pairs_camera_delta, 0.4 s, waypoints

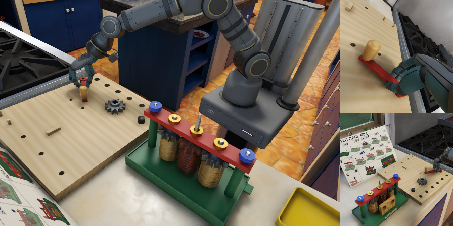R -292 -96 772, -12 79 61, -94 10 -31, 10, tips 14 26 104, 19 49 105, 4 49 105. Base. Camera 471, 11 -79 -61

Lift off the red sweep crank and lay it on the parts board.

position x=+0 y=+0 z=+0 grip=+1 thumb thumb_x=+0 thumb_y=-1 thumb_z=+0 index index_x=+0 index_y=+1 index_z=+0 middle middle_x=+0 middle_y=+1 middle_z=+0 | base forward=+0 left=+0 turn_left=+0.0
